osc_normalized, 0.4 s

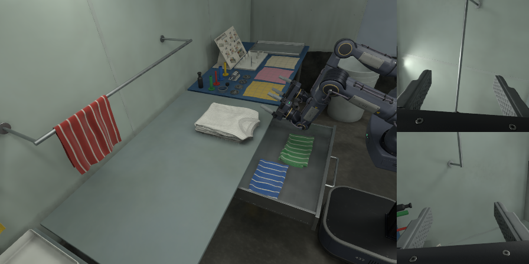R 677 -108 1060, 93 4 37, -37 -1 93, 80. L 677 103 1061, 93 -4 37, 37 -1 -93, 80. Base. Camera 363 1234 1772, 45 -65 -61, -86 -50 -11

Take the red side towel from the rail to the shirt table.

[0.007, -0.003, 0.023, 0.008, -0.074, -0.057, -0.45, 0.007, -0.007, 0.018, -0.013, -0.070, 0.055, -0.46, 0.000, 0.000, 0.000]
